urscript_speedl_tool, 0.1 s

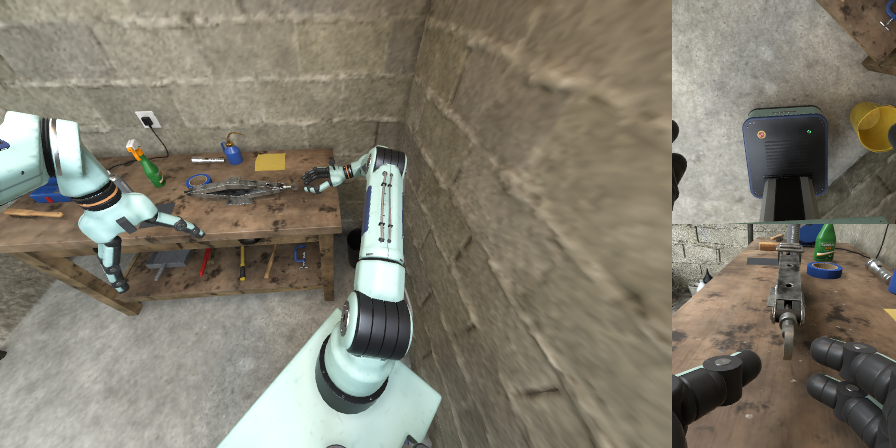R -131 654 811, -95 29 -7, -8 0 100, 35, tips 0 -29 176, 15 29 178, -15 29 178. L -416 455 300, 0 100 0, 65 0 76, 152, tips 0 92 177, 15 -91 178, -15 -91 178. Camera 725, 0 75 66, 100 0 0

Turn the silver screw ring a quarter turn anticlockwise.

speedl(in_tool([0.006, 0.004, 0.074, 0.02, -0.14, 0.03]), a=5) # right
rq_move(221) # right
set_thumb([0.000, 0.086, -0.031]) # right
set_index([0.000, -0.072, -0.020]) # right
set_middle([0.000, -0.072, -0.020]) # right
speedl(in_tool([0.000, 0.000, 0.000, 0.00, 0.00, 0.00]), a=5) # left
rq_move(0) # left
set_thumb([0.000, 0.000, 0.000]) # left
set_index([0.000, 0.000, 0.000]) # left
set_middle([0.000, 0.000, 0.000]) # left
